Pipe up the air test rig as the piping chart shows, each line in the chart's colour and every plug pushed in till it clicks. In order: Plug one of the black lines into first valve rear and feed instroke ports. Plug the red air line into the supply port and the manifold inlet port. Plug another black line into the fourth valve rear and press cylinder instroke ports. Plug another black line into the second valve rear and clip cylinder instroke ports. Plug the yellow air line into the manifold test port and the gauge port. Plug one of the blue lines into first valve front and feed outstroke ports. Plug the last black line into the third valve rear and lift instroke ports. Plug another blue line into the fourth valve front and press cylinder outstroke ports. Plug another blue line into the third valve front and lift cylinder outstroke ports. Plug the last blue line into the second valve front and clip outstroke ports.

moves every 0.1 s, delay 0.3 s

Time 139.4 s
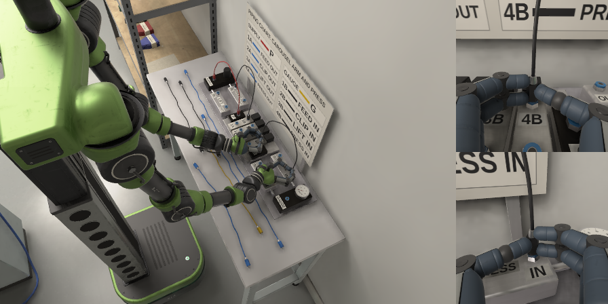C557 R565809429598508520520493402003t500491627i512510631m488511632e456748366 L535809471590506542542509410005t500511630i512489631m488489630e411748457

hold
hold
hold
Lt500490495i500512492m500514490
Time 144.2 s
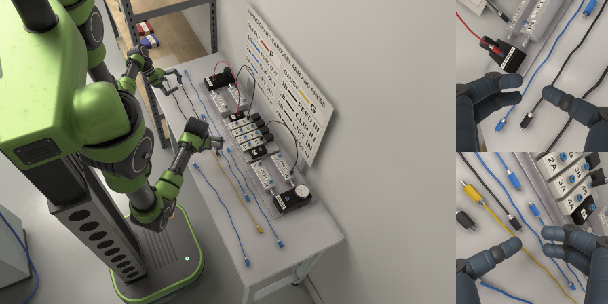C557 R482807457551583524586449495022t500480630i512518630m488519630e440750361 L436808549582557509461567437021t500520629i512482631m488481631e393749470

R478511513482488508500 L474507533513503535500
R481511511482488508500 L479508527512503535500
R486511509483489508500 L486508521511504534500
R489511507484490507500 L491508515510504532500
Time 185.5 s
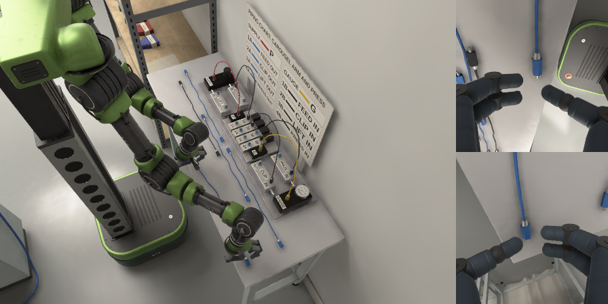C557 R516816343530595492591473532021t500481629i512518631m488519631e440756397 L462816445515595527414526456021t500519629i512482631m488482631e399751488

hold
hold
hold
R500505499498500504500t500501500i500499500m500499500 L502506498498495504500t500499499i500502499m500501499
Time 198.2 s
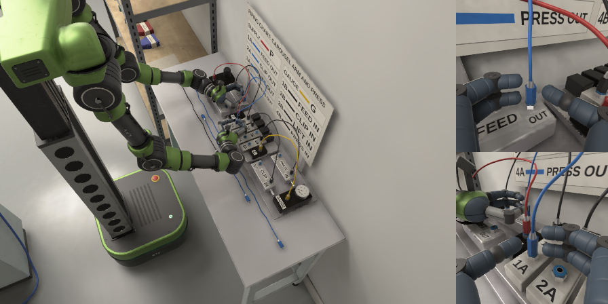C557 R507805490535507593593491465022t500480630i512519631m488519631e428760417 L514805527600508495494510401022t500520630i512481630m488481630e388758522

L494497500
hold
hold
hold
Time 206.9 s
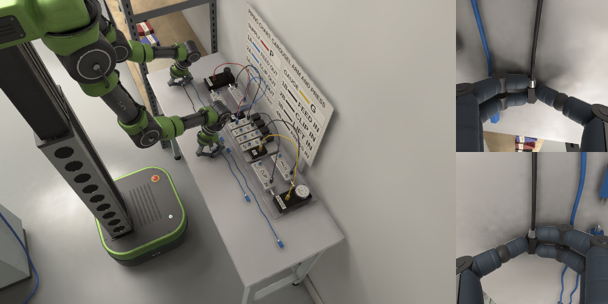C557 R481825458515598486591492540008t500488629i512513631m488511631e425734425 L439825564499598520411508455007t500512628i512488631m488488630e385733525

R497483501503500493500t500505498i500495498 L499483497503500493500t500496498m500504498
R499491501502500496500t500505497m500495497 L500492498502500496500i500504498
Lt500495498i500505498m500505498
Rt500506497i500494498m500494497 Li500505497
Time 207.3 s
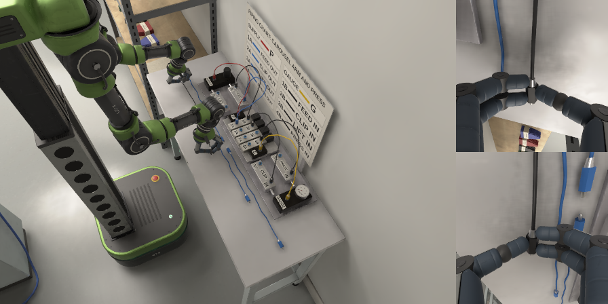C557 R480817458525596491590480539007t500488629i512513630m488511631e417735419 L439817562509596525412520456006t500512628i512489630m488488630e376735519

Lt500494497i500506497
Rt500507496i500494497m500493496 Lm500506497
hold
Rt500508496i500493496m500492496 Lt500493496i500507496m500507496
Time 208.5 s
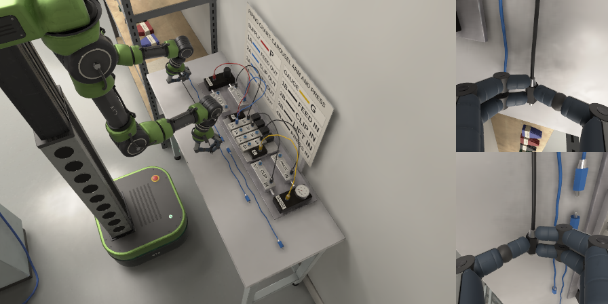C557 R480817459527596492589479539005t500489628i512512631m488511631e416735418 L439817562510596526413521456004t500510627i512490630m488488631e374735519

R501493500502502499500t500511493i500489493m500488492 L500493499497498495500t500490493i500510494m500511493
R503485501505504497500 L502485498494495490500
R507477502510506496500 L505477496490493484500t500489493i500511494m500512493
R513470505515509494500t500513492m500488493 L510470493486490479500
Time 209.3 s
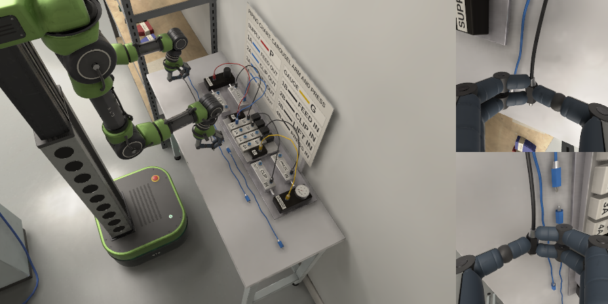C557 R484808460532595503591469527004t500491627i512512631m488511631e412736415 L442808560529595514424532444003t500509627i512490631m488489631e368735516

R541471516528517488500i500487492 L537470479483488472500
R542474517529518488500t500513491m500486491 L538473478483488473500
R542476517529518488500t500515490i500485491m500485490 L538476478483488473500t500486490i500514491m500515490
R541479516529518488500 L537479478484488474500
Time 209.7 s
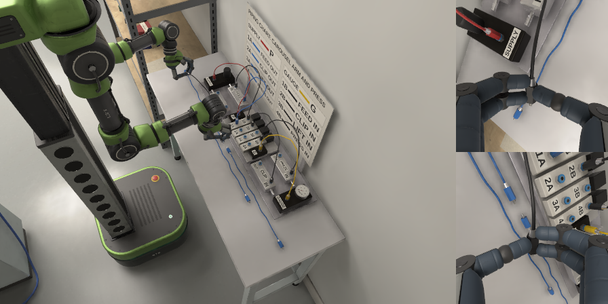C557 R495798465544587521589455500004t500491627i512512631m488511631e410736413 L453798554555583503444539427003t500509627i512490631m488489631e364736514

R540482516529518487500 L536482479484489475500
R538484516529518487500 L535485480485489476500
R535486515530519487500 L534487482485490477500
R532489514530519488500 L531489483486490477500
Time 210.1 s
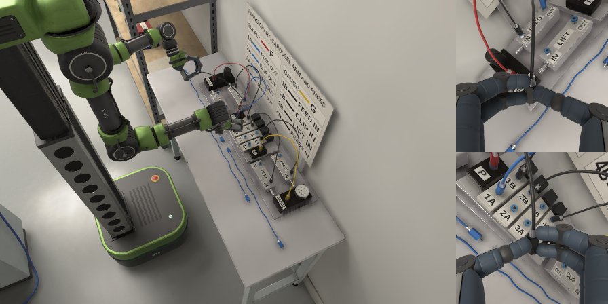C557 R509790471560571536580449468004t500491627i512512631m488511631e410736413 L466790547576565498466538414003t500509626i512490631m488489631e361736512

R530491513530519488500 L528491485486490478500
R526493512529518488500 L525493487486490478500
R523494511529518487500 L522495489486490479500
R519496509528518488500 L519496492487491479500
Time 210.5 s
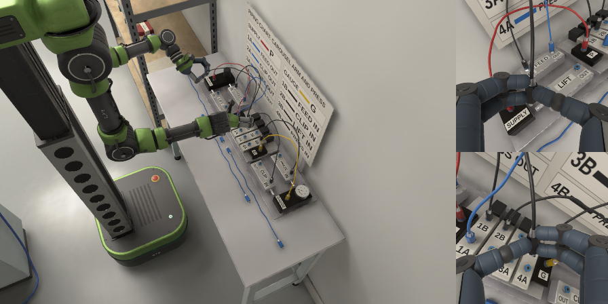C557 R521786477576549542563456437003t500491627i512512631m488511631e409736413 L478785542590543499485529406003t500509626i512490631m488489631e361735511

R515498507528518488500 L515498494488491480500
R511500505524516490500 L511499497490492483500
R507502502518513492500 L507500498492494487500
R504502500512509495500 L504500499495496491500
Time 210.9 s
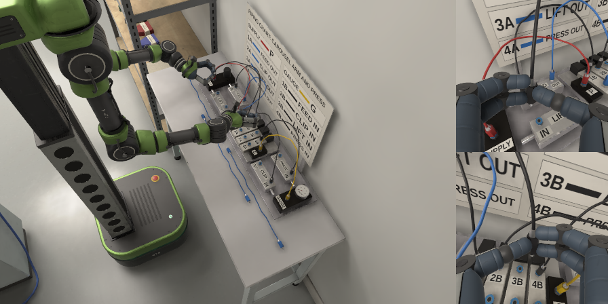C557 R529783480589526537544473414003t500491627i512512631m488511631e411736414 L485783539598522504500517401003t500509626i512490631m488489631e362736512

L501500500497498495500
L500499500
hold
hold
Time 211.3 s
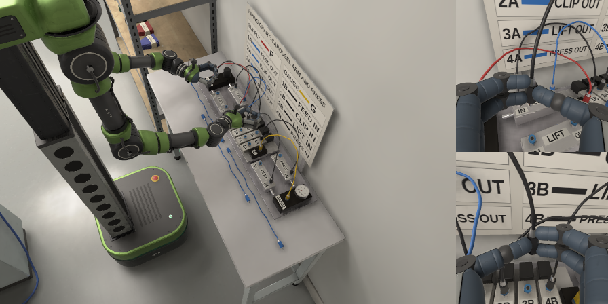C557 R531784481595514530531485406003t500491627i512512631m488511631e413736415 L487783539599510509508509401003t500509626i512490631m488489631e364736514

hold
hold
hold
R500499500
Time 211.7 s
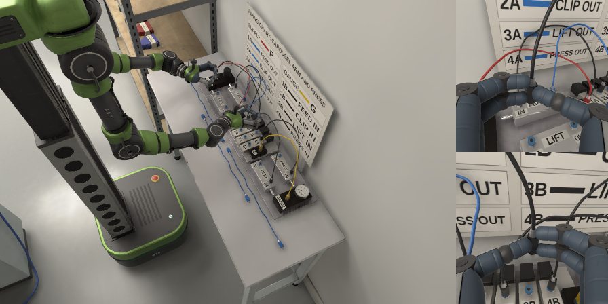C557 R531784481595513529531486406003t500491627i512512631m488511631e413736415 L487783539599510509508508401003t500509626i512490631m488489631e364736514

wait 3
R499500500 L499500499
R499504500e501505500 L499505499e500505500
R499512500e501513500 L499512499e500513500
R499519500e500521500 L499519500e500521500
R499521500e500523500 L499521500e500523500
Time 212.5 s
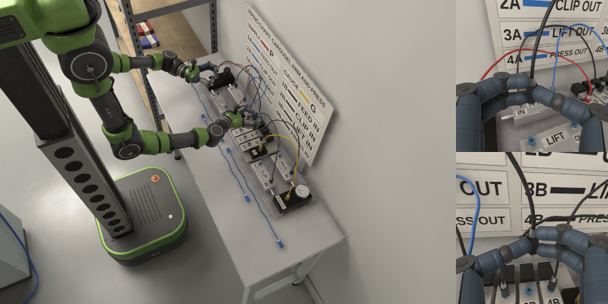C557 R531784481595513529531486406003t500491627i512512631m488511631e414736415 L487784539599510508508508401003t500509626i512490631m488489631e364736514

R499516500e500518500 L499516500e500518500
hold
hold
hold
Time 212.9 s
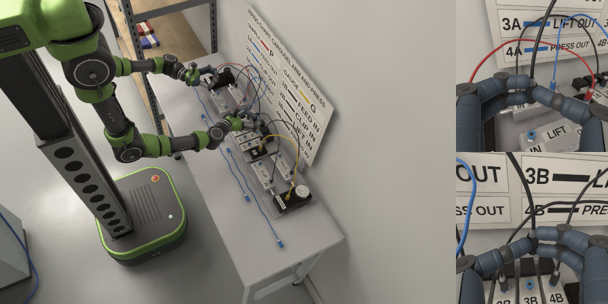C557 R531790481595513529531486406003t500491627i512512631m488511631e413742415 L487790539599510508508508401003t500509626i512490631m488489631e364742514

hold
R500507499501500499500 L500507499
R500515500502500498500 L500515499500499498500
R499525500503500498500 L499525499
R499531500503500497500 L499532499499499497500
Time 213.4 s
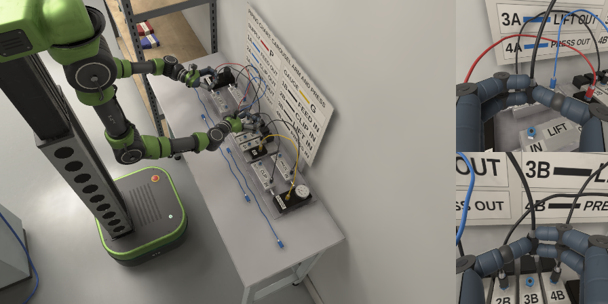C557 R531791481595513529531486406003t500491627i512512631m488511631e414743415 L487791539599510508508508401003t500509626i512490631m488489631e364743514

R498531499 L499532499
R499528499 L499529499
R499523499 L499523500
R499519499 L499518500
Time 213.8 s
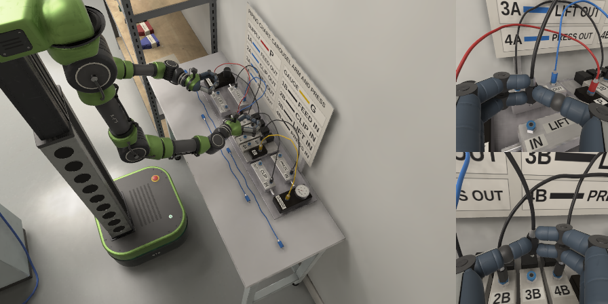C557 R531799481595510530531488406003t500491627i512512631m488511631e420743418 L487798539599507509509508401003t500509626i512490631m488489631e370743517

R498515499 L498515500
R499513499 L499513500
R498512499 L498513500
R499511499500501501500 L498512500
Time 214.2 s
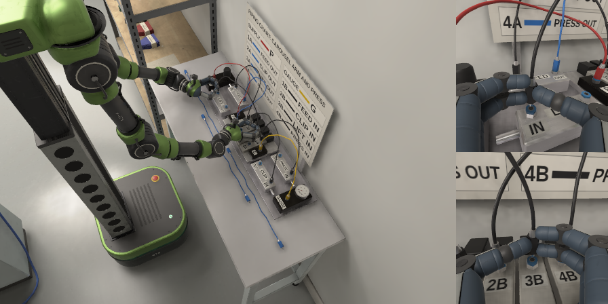C557 R531806481595509530531488406003t500491627i512512631m488511631e426742421 L487806539599507509509507401003t500509626i512490631m488489631e375742520

R499510499 L498511500
hold
hold
hold
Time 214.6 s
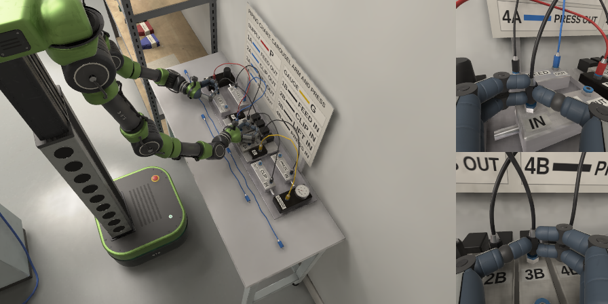C557 R531808481595508530530488405003t500491627i512512631m488511631e429741422 L487808539599506509509507401003t500509627i512490630m488489631e379741522

hold
hold
hold
R498502499 L499502499
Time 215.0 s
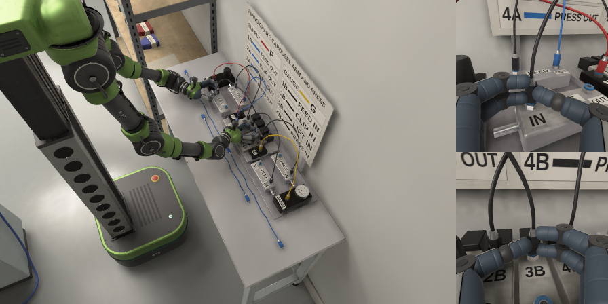C557 R531809481595508529530488405003t500491627i512512631m488511631e429741422 L487809539599506509509507401003t500509626i512490631m488489631e379741522

R499499499 L499499499
R499498499
L499498499
hold
hold
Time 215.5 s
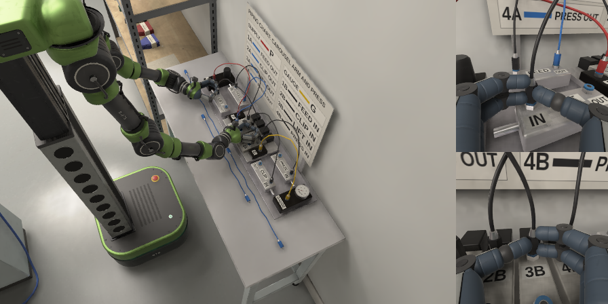C557 R531809481595509529530488405003t500491627i512512631m488511631e428741422 L487809539599507509509507401003t500509626i512490630m488489631e377742521

hold
hold
hold
Rt500513491i500487492m500486491 L499499499t500487491i500512492m500513491
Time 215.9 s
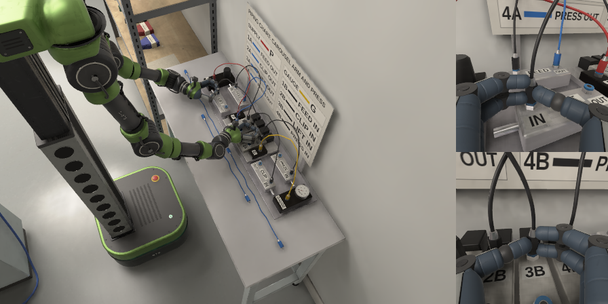C557 R531809481595509529530488405003t500491627i512512631m488511631e427742421 L487809539599507509509507401003t500509626i512490630m488489631e377742521

R499499499t500504497i500494496m500494495 Lt500496497i500504496m500506495
Rt500493502i500503499m500504499 Lt500507502i500495500m500496499
Rt500489503i500506500m500507500 Lt500511503i500492500m500493499
Rt500489503i500507500m500508500 Lt500512504i500491501m500493500
Rt500491502 Li500494500
Ri500502500m500502500 Lt500502501i500498500m500498500
hold
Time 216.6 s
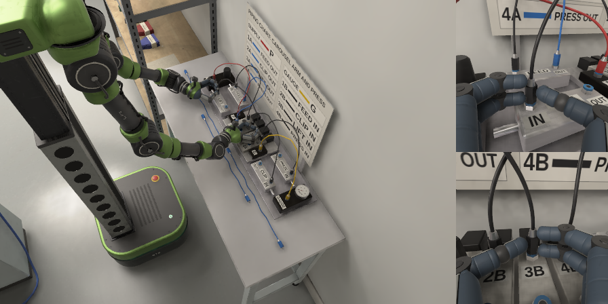C557 R531809481595509529530488405018t500482629i512517631m488518631e427741421 L487808538599507509509507401020t500519629i512482631m488482630e377742521

Rt500498501
L499500500
hold
R499498501t500499502 L499499500
R499493501 L496495500
R499485501 L492491500
R499477500 L485487498501501501500
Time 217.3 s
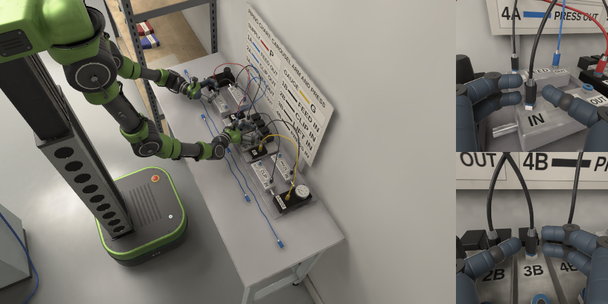C557 R531809481595509529530488405022t500480629i512519631m488519631e427741421 L487809538599507509509507401021t500520630i512481630m488481630e377742521

R497470499499499500500 L477484497502502502500
R494470496497497500500 L473483495505503506500
R490474492493495500500t500501499 L472484494509505511500
R487480487490493500500 L476486492513508517500
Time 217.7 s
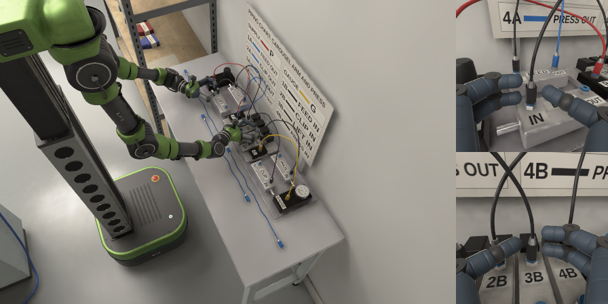C557 R531803481595509530531488406023t500479631i512519631m488519631e422742419 L483805538599508509508508401021t500520630i512481630m488481630e370743518

R485486481486492500500 L479488490516510522500
R484491475483490501500 L483490488517511526500
R484494467479488501500 L484492486518511527500
R484497458476487502500 L485493484519511528500
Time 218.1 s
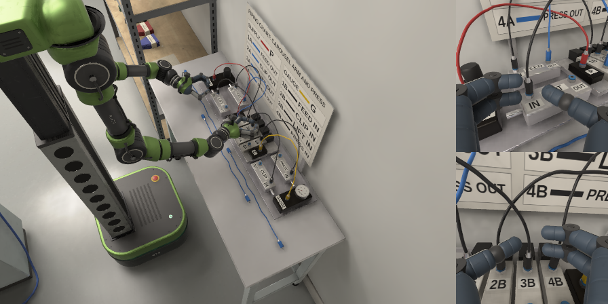C557 R527796478593513535537480409022t500480630i512519631m488519631e412743414 L475801535597523503498520402021t500520630i512481630m488481630e358743510

R485500450473486503500 L486495482519511528500
R486504442471486505500 L488498480519512527500
R488506437469486506500 L491500479519511526500
R490509433468486507500 L493503478518511526500
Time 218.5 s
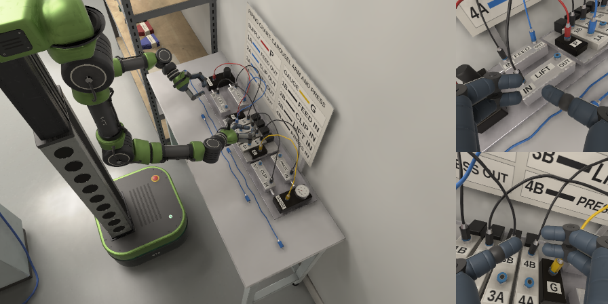C557 R522795464586525544551457426022t500480630i512519631m488519631e404743412 L470800529584554498474537411021t500520630i512481630m488481630e353742508

R492511432468487508500 L496504478517510525500
R494512433468487509500 L497507478516510524500
R496513435468487511500 L500508479515510522500
R497514439468487512500 L500511480515509521500
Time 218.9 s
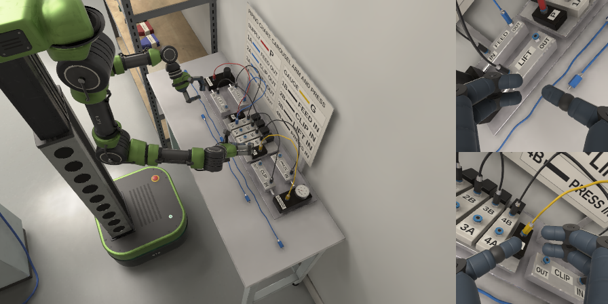C557 R518798446577544545563441449022t500480630i512519631m488519631e403743414 L468801523568573501455543422021t500520630i512481630m488481630e356743511

R499515444469487512500 L501512481514509520500
R500516450469487513500 L501513482513509520500
R501517455469487514500 L502514484512508519500
R501517461469487515500 L502515486512508518500
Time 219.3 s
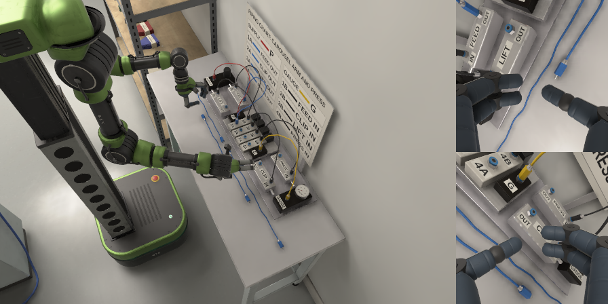C557 R517803426565567536575437481022t500480630i512519631m488519631e409743414 L467805517549587509437542435021t500520630i512481630m488481630e365743514

R502517468470487515500 L503516488512508517500
R502517475471487515500 L502516491511507517500
R502516482472487515500 L502515493511507516500
R501514488476488513500 L501513495509506514500
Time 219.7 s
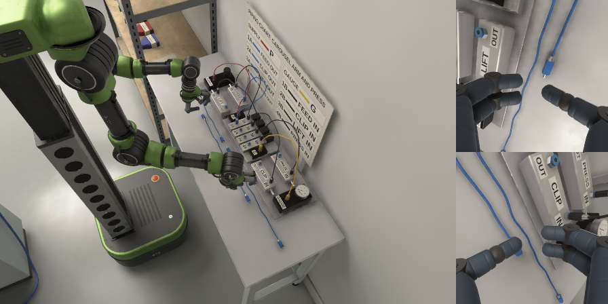C557 R517810412549585518585448511022t500480630i512519631m488519631e419743413 L468810512532593518424536446021t500520630i512481630m488481630e378742514

R500511493481490511500 L500510497507505510500
R500507497487493507500 L499507498504503507500
hold
hold
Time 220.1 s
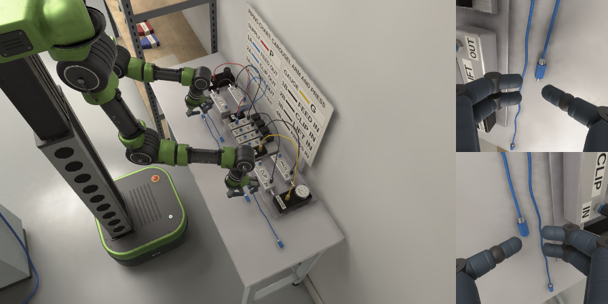C557 R518815406535594499588468535022t500480630i512519631m488519631e428742414 L469815511518595526415529456021t500520630i512481630m488481630e389740512

hold
hold
hold
hold
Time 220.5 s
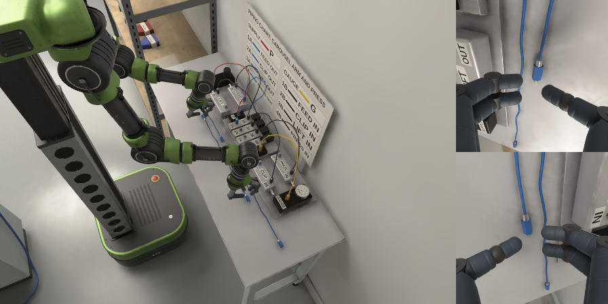C557 R518816405531595494588473540022t500480630i512519631m488519631e431741414 L468816510516595528414527457021t500520630i512481630m488481630e391739511

hold
L499500501
L499500502
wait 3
R500512500500500507500 L501512500495501505500
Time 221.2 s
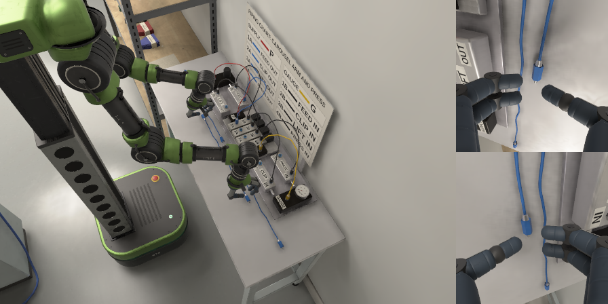C557 R518816406532595495588473540022t500480630i512519631m488519631e431741414 L468816511516595527414527457021t500520630i512481630m488481630e391739511

R501523500499500514500t500504498i500497499m500497499 L502524499491501509500t500496498i500502499m500502499
R502526500499500514500t500502500i500498500m500498500 L502526499491501509500t500498499i500502500m500502500
R501520500t500505498i500497499m500496499 L501520499t500495498i500503499m500503499
R495510498t500499500i500500501m500499500 L494511497t500500501i500501501m500501501
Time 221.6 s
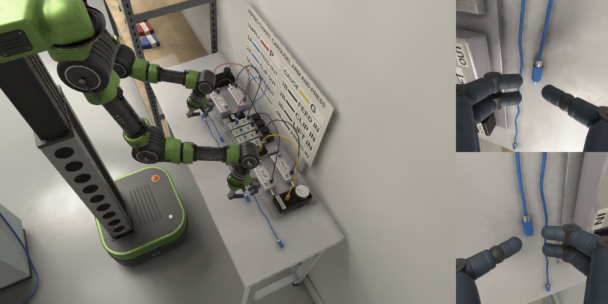C557 R517819405526596494589478540021t500481629i512518631m488518631e435740414 L468819510512596524412521457021t500519630i512482630m488482630e395738511

R488503496t500500501 L488504495t500497498i500502499m500502499
R483500494t500499501 L482501493t500502501i500500501m500500501
R483500494499501500500 L483500494500500500500
R489501497495501503500i500500499 L489502495500500505500
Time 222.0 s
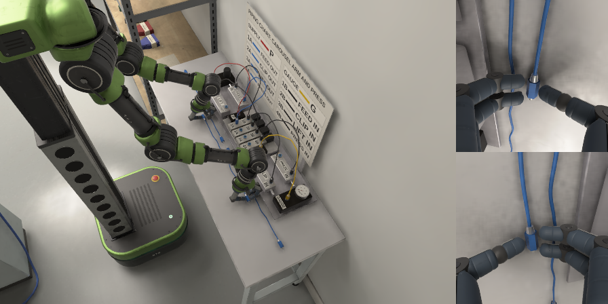C557 R517824405518598494591486540017t500483629i512517631m488516630e441738414 L468825509507598519411515456015t500516629i512484630m488484630e398737512

R495502500492501506500 L496502497500500510500t500501501
R499501502492500506500 L501501498500500510500
hold
hold
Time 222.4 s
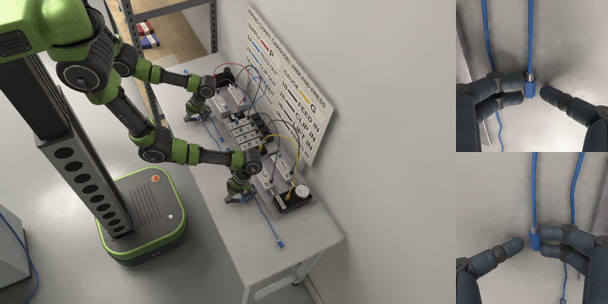C557 R513825403516598490591489539017t500482629i512517630m488516630e439739415 L464825508503598519411512456017t500518629i512483631m488484631e398737511

L498499500500500501500
L497499500
hold
hold
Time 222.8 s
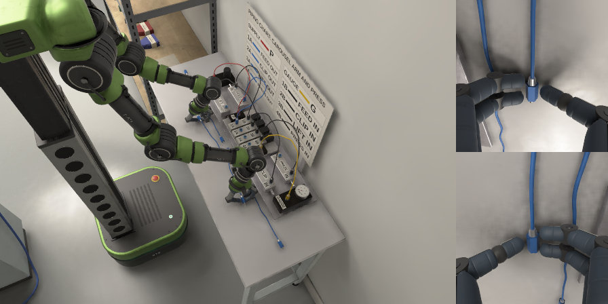C557 R513825404513598486592494540017t500483629i512517630m488516630e441738415 L464825507498598519410506456017t500518630i512483631m488484631e402735511

R500500501t500505500i500496500m500495500 L500501500t500495500i500505500m500505500
R500501502 L501501500
R500501502t500505500i500496500 L500501500t500495500i500505500m500505500
R500501502t500505500i500495500m500495500 L500502500t500495500i500505500m500505500
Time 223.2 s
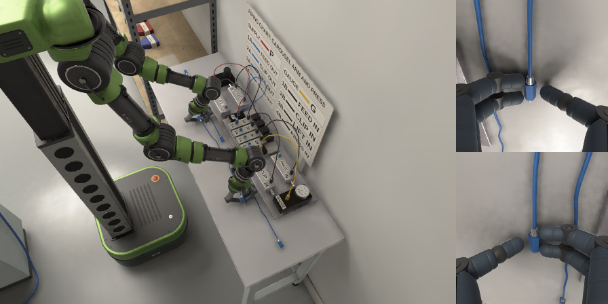C557 R513825404513598486592494540016t500483629i512516630m488515630e441738415 L464825507497598519410506456016t500517630i512484631m488484631e402735511

Rt500499500m500500501 L500502501t500501500i500500499m500505500
Rt500503498i500498499m500497498 L500501501t500497498i500503498m500503498
R499500501500500499500t500510493i500493496m500492495 L500500501501500499500t500497498i500503498
R499496501501500498500t500508495i500496497m500494496 L500497500501500498500t500496498
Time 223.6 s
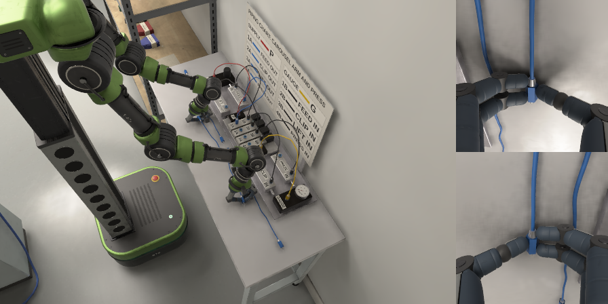C557 R513825404513598486591494540007t500487630i512512631m488511631e442738415 L465825507497598519410506456007t500513630i512488631m488489632e403734511

R498488502502500494500t500508496i500495498 L500488498503500494500
R497479503504500491500i500495497m500493496 L500479497504500491500i500503499
R496474504505500489500t500508496i500494497 L498475496505500489500
R495475503505500490500m500492496 L498476497505500489500t500495498i500504498m500504498
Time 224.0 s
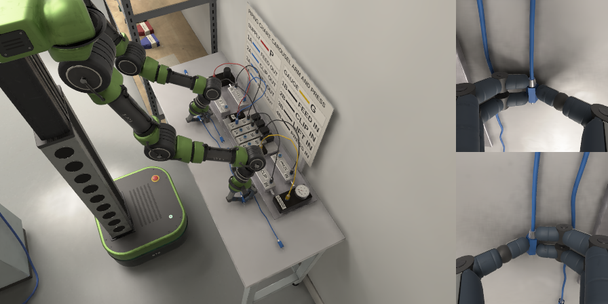C557 R514825404515598486591492540006t500489628i512512630m488511631e440739415 L465825507499598520410508456007t500513629i512488630m488489631e402735510

R497483503503500493500 L499483498
Rt500509495i500492496m500491495
R500496501 Lt500494497i500505498m500505497
Ri500491495m500490494
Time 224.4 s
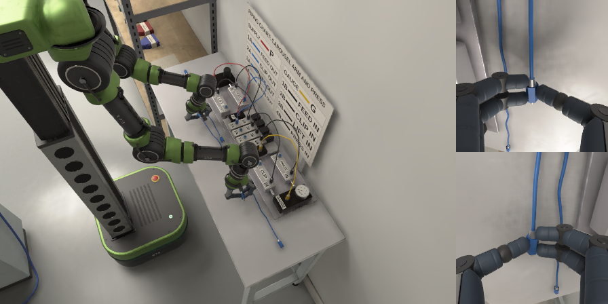C557 R513817405525596491590480539005t500489628i512512630m488511631e430741415 L465817506510596525412521457006t500512629i512488631m488489631e392739510

R499499500 Lt500493496i500506497m500506496
Rt500511493
Lt500493496i500507497m500507496
hold
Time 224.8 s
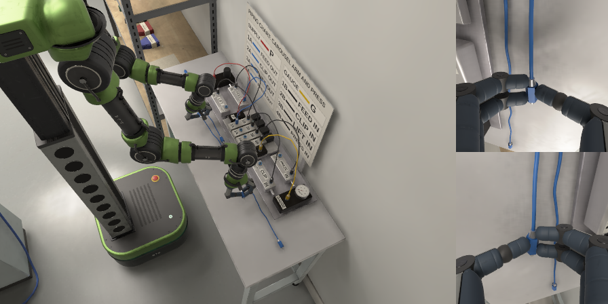C557 R513817406526596492590479539005t500490628i512512630m488511631e429741415 L466817506511596526412521457006t500512629i512488631m488489631e392739510

Rt500512492i500489494m500488493 L498500500t500492495i500508496m500508495
hold
hold
Lt500490494i500509495m500509495
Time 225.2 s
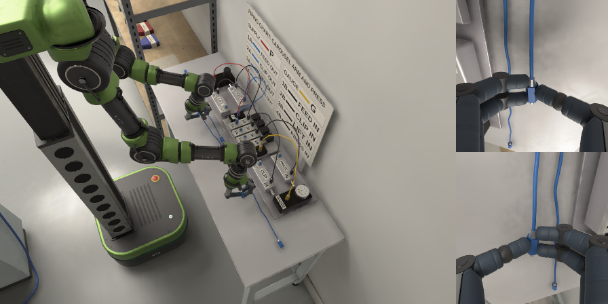C557 R513817406526596492590479539004t500491627i512512630m488511631e429741415 L466817506511596526412521457005t500511628i512489631m488489631e392739510

Rt500512492i500488493m500487492
hold
Rt500513491i500487492m500486491 Lt500489493i500510494m500510494
R499497501502501499500 L499497500499499499500
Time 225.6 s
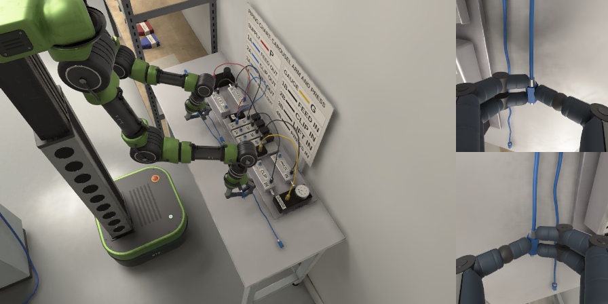C557 R513817406526596492590479539004t500491626i512512631m488511631e429741415 L465817506511596526412521457005t500511628i512489631m488489631e391739510

R499493501505502498500 L500493500497499497500
R501486502511504495500t500514490i500486491m500485490 L502486498494498493500t500488493i500511494m500511494
R503478504518505493500 L504478496489497489500
R506470508524507491500 L509470492486496485500t500488492i500512493m500512493
